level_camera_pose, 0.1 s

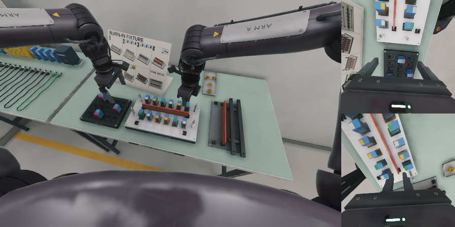R 73 451 356, 0 100 1, 51 0 86, 24. L -251 425 400, 1 100 0, -23 0 -97, 110. Base. Camera 603, 0 84 54, 100 0 0
R518613339500600501551500586024 L437606350501600500477500403110 B500500500

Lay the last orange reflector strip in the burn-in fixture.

R524613338500600500563500578024
